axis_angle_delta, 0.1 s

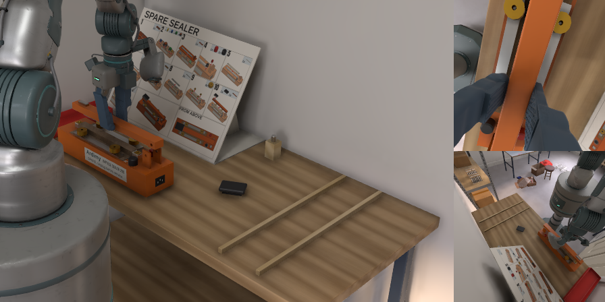R 425 314 120, 0 0 -100, 99 13 0, 25. Base. Camera -418 -1043 895, 58 67 -47, 77 -64 4

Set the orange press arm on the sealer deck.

position: -0.2 0.9 -0.2; rotation: 0.99 0.08 0.08 0.3; gripper: 1.6
base: 0.0 0.0 0.0
